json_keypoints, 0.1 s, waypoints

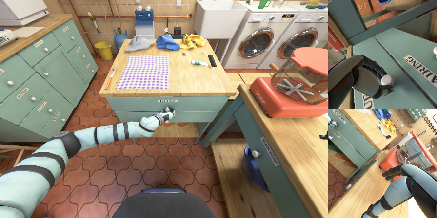R 286 -442 943, 0 0 -100, 100 0 0, 81, tips 13 -10 103, 18 89 104, 3 89 105. L 601 -23 700, 91 1 -42, -1 100 0, 19, tips 13 -23 104, 17 -57 105, 3 -53 106. Base. Head 0 37. Camera 222 -1 1225, 59 0 -81, 0 -100 0
{"right": {"points": [286.0, -442.3, 1063.0, 235.5, -442.1, 943.1, 336.1, -442.1, 942.9], "thumb": [12.6, -10.2, 103.3], "index": [17.8, 89.0, 104.3], "middle": [3.4, 89.5, 105.3]}, "left": {"points": [491.9, -24.3, 751.3, 600.4, -3.6, 700.5, 600.8, -42.4, 700.4], "thumb": [12.8, -23.4, 104.3], "index": [16.8, -57.1, 104.9], "middle": [3.2, -52.6, 105.7]}, "base": [0.0, 0.0, 0.000], "head": [-0.003, 0.651]}

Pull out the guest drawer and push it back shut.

{"right": {"points": [286.5, -442.6, 1062.6, 236.1, -442.6, 942.7, 336.7, -442.5, 942.5]}, "left": {"points": [495.3, -23.6, 750.4, 603.5, -3.3, 699.0, 603.9, -41.8, 698.9], "thumb": [12.8, -23.5, 104.0], "index": [16.2, -58.1, 104.8], "middle": [3.4, -53.8, 105.5]}, "base": [-0.3, -0.8, -0.001], "head": [-0.010, 0.649]}
